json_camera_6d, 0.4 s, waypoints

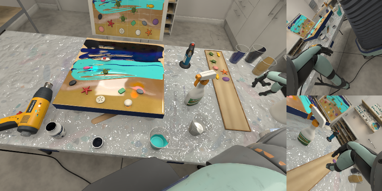R 445 -24 536, -9 47 88, -36 -83 41, 15, tips 13 20 105, 13 58 106, 5 37 62. L -587 346 348, 1 60 80, -66 61 -45, 81, tips 13 16 100, 18 -95 101, 3 -95 102. Base. Head -25 50. Camera 611, 5 -56 -83
{"right": {"position": [0.445, -0.024, 0.536], "rotation": [-0.927, 0.283, -0.246, -0.365, -0.835, 0.413], "gripper": 0.015, "thumb": [0.013, 0.020, 0.105], "index": [0.013, 0.058, 0.106], "middle": [0.005, 0.037, 0.062]}, "left": {"position": [-0.587, 0.346, 0.348], "rotation": [0.755, 0.520, -0.399, -0.655, 0.607, -0.449], "gripper": 0.081, "thumb": [0.013, 0.016, 0.100], "index": [0.018, -0.095, 0.101], "middle": [0.003, -0.095, 0.102]}, "base": [0.000, 0.000, 0.000], "head": [-0.435, 0.874]}

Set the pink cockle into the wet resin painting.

{"right": {"position": [0.458, 0.116, 0.595], "rotation": [-0.923, 0.290, -0.254, -0.382, -0.783, 0.491], "gripper": 0.015, "thumb": [0.012, 0.020, 0.105], "index": [0.013, 0.058, 0.106], "middle": [0.005, 0.037, 0.062]}, "left": {"position": [-0.587, 0.346, 0.348], "rotation": [0.755, 0.519, -0.400, -0.655, 0.607, -0.449], "gripper": 0.081, "thumb": [0.013, 0.017, 0.100], "index": [0.018, -0.095, 0.101], "middle": [0.003, -0.095, 0.102]}, "base": [0.000, 0.000, 0.000], "head": [-0.432, 0.873]}
